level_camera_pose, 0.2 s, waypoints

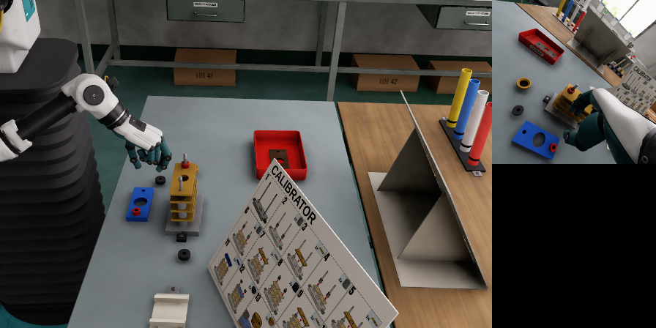R -211 738 1016, 0 100 0, 100 0 -2, 36, tips 15 21 124, 24 72 125, 6 72 126, -10 41 66, -22 39 59. Base. Camera 1683, 2 58 81, 100 -3 0
R447684504500600500600500498036t500500500i500500500m500500500r500500500l500500500 B500500500

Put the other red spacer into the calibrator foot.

R443692502500600500600500498036t500499500i501500500
